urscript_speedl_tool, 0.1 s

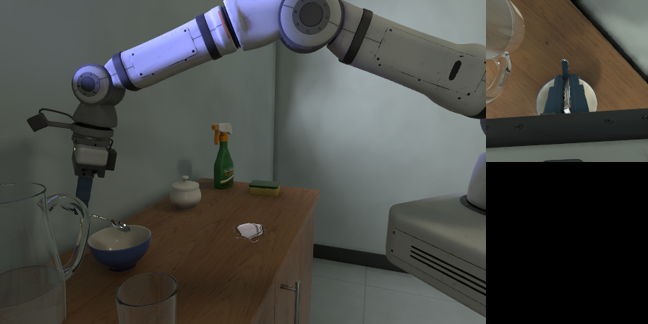R -298 226 616, -21 97 -7, -46 -4 89, 7. Camera 358, 0 22 97, 100 0 0

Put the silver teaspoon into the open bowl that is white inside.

speedl(in_tool([-0.035, -0.015, 0.143, 0.00, 0.00, 0.00]), a=5)
rq_move(254)
